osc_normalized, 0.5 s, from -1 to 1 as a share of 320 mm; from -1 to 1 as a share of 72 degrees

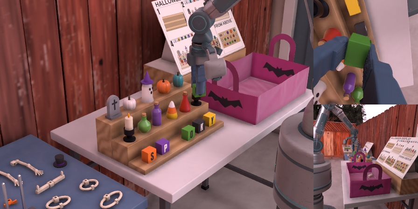R 442 115 190, 0 -1 -100, -78 62 0, 28. Base. Camera -345 1408 861, 54 -72 -43, -80 -60 -1

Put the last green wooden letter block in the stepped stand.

[0.004, 0.309, -0.219, 0.007, 0.000, 0.374, 0.65, 0.000, 0.000, 0.000]
